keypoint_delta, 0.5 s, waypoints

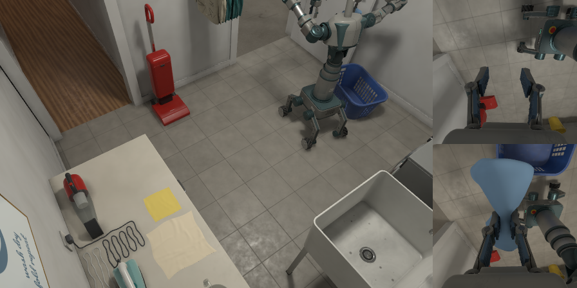R 1148 1374 2451, 0 100 -1, 38 -1 -93, 16. L 807 1382 2395, 1 100 0, 38 0 -93, 55. Base. Camera 2310, 0 80 60, 100 0 0

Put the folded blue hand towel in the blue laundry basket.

R499499500502501493497501506 L499500499500500501500500501 B486453456
